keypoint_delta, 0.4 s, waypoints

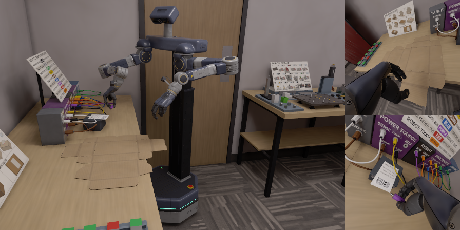R -386 536 1595, 18 98 1, -96 18 20, 10, tips 15 34 124, 23 59 125, 7 59 126, -10 43 56, -22 42 51. L -66 495 1326, -15 98 14, 68 0 73, 28, tips 15 -26 124, 24 -68 125, 6 -69 125, -10 -40 66, -21 -39 60. Base. Camera 667, 1 35 94, 100 -2 0

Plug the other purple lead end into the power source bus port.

R429496526485491430520493447t502520493i499491497m499489495r500499501l501499501 L500500500497500496503500503t500500500i500500500m500501500r500500500l500500500 B500500500
